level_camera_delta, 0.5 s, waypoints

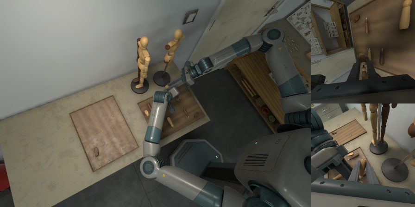R 213 878 447, -64 74 -21, 6 32 95, 22. L 272 928 417, 53 74 42, -63 67 -39, 21. Base. Camera 1028, 13 93 35, 99 -14 0

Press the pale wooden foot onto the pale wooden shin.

R500500500500500500478 L494494500500500499479 B500500500
